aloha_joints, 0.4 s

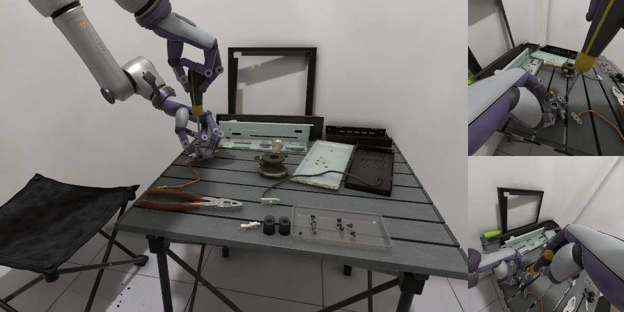R joints -27 71 90 73 -41 -30, 564 23 191, 17 19 -97, 89 -46 7, 14, tips 13 36 136, 24 69 139, 5 64 138, -11 28 71. L joints 17 95 61 -112 -35 83, 602 62 23, -30 -55 -78, -88 48 0, 30, tips 17 -29 136, 24 -73 137, 6 -78 137, -11 -28 70. Camera 145 -487 320, 66 63 -40, 69 -72 -1
[0.297, 1.652, 1.073, -1.950, -0.608, 1.451, 0.29, 0.017, -0.029, 0.136, 0.024, -0.073, 0.137, 0.006, -0.078, 0.137, -0.011, -0.028, 0.070, -0.473, 1.234, 1.568, 1.280, -0.723, -0.516, 0.13, 0.013, 0.036, 0.136, 0.024, 0.069, 0.139, 0.005, 0.064, 0.138, -0.011, 0.028, 0.071]

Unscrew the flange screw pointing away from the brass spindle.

[0.298, 1.663, 1.067, -1.949, -0.605, 1.445, 0.14, 0.013, -0.051, 0.129, 0.025, -0.068, 0.136, 0.004, -0.060, 0.130, -0.011, -0.028, 0.071, -0.497, 1.398, 1.082, 2.034, -1.165, -0.539, 0.00, 0.016, 0.056, 0.129, 0.023, 0.050, 0.132, 0.005, 0.061, 0.136, -0.011, 0.027, 0.071]
